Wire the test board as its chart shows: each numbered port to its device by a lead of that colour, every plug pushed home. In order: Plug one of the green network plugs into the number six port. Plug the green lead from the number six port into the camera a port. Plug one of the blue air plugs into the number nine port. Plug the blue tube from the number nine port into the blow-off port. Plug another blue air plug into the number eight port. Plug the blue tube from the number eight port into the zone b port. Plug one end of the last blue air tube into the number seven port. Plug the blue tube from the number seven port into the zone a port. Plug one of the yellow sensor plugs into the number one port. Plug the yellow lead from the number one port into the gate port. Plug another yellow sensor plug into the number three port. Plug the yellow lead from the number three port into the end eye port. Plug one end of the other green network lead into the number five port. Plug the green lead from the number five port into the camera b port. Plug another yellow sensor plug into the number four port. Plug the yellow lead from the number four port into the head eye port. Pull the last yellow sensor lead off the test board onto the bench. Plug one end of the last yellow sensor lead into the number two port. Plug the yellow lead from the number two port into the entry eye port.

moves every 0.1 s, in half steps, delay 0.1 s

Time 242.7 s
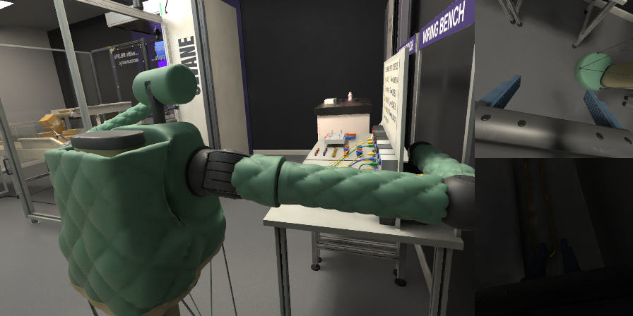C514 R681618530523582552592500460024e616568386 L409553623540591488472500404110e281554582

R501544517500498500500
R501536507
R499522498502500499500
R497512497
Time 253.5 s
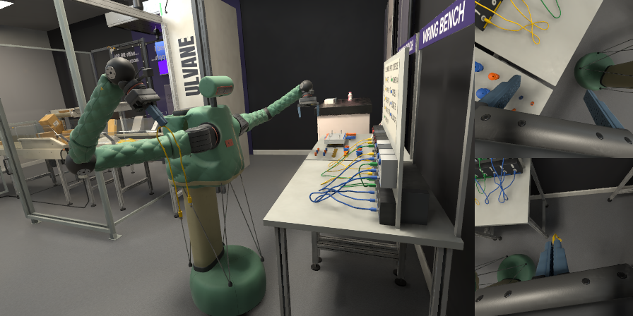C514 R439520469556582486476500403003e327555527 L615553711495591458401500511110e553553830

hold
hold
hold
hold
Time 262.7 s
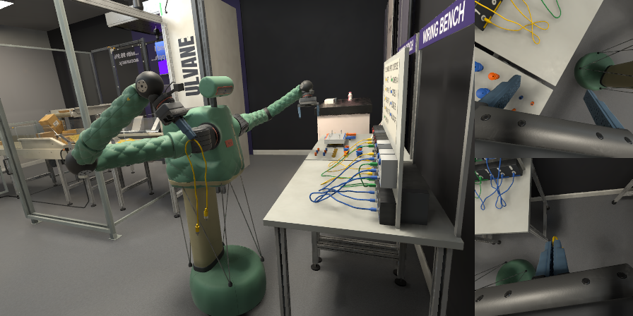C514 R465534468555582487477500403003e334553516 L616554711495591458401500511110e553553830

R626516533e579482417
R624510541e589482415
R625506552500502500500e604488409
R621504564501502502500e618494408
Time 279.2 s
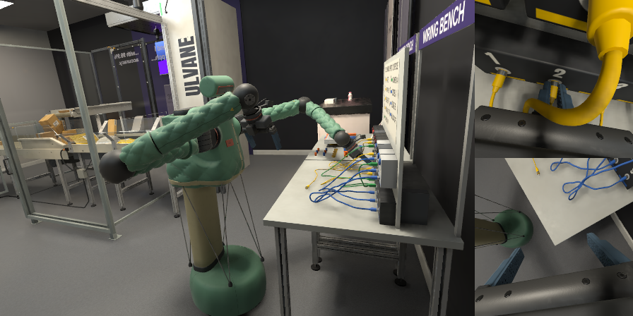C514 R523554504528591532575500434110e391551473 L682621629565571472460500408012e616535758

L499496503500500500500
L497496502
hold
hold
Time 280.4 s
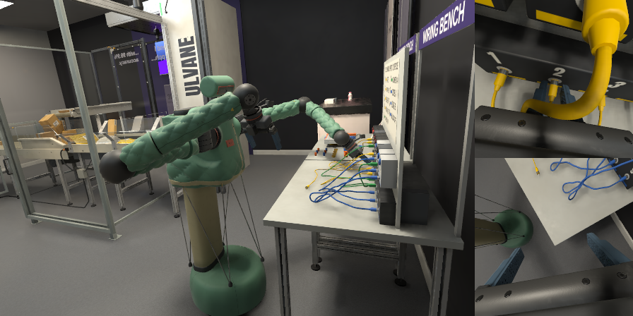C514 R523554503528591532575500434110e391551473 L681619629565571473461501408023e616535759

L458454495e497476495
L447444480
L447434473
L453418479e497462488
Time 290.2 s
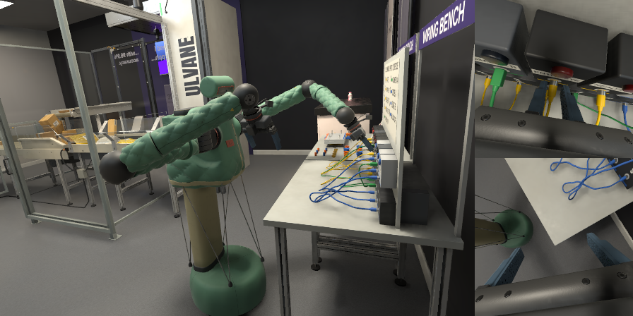C514 R523554503528591532575500433110e391551473 L664588588553582477460500408024e617507722

L480466509501500502500
L467444510505502509500e490474494
L451426508508508518500e486466496
L442412499512512525500
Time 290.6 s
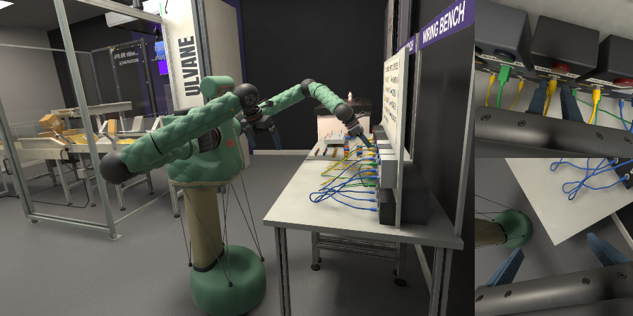C514 R523554504528591531575500434110e391551473 L659581590549584478459500409024e615501724

L438402490514514529540
L439398480515516530540e492474458
L446400471515516530540e493474444
L450408467516514528540e493478432
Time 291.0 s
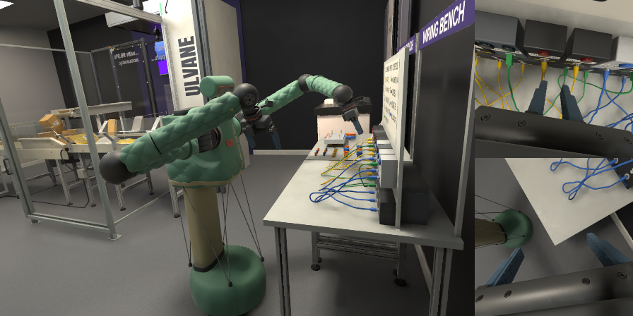C514 R523554503528591531575500433110e391551473 L648564587532593482451500413032e613496722

L456424468514512524540e495486431
L463442473510508517537e495490440
L473460481506504510500
L483482494
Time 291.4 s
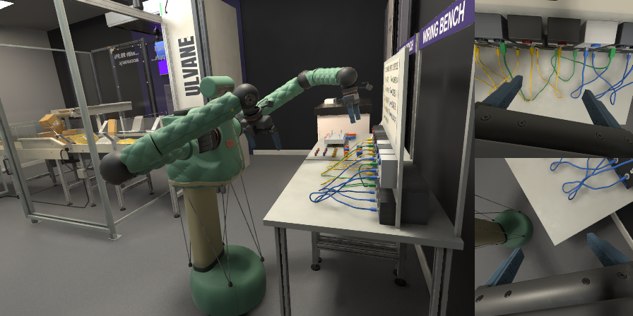C514 R523554503528591532575500434110e391552473 L639548580515598490443500418109e610491712

hold
hold
hold
hold
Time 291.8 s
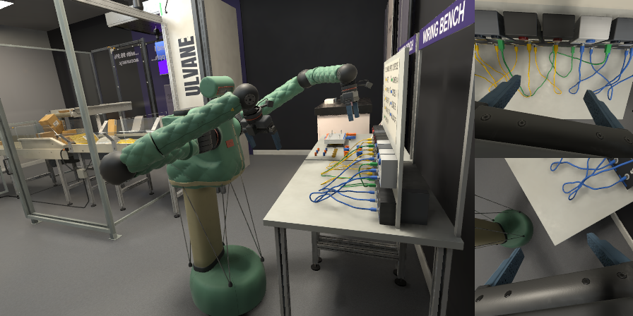C514 R523554504528591531575500434110e391551473 L637546579513599491443500418109e610490710

hold
L499496503
hold
hold
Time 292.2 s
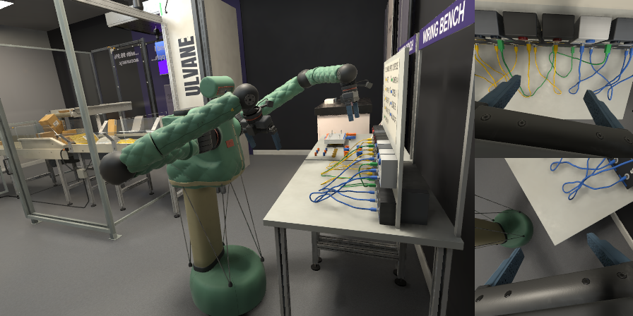C514 R523554503528591532575500433110e391551473 L638546579513599491443500418109e610490710

hold
hold
hold
hold
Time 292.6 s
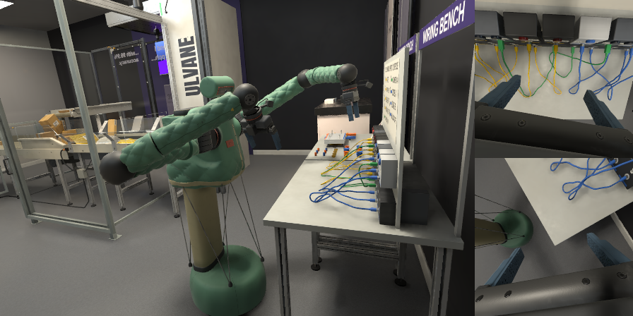C514 R523554503528591531575500434110e391551473 L638546579513599491443500418109e610490710

hold
hold
hold
hold
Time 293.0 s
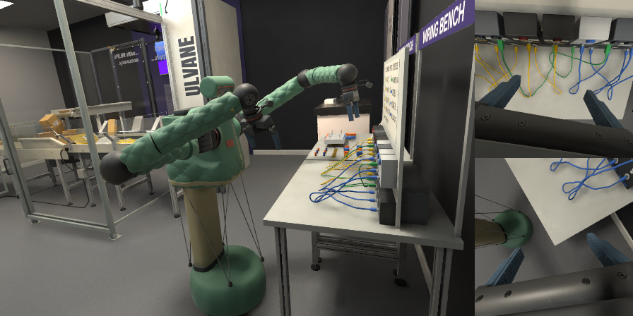C514 R523554503528591532575500434110e391551473 L638546579513599491443500418109e610490710

done
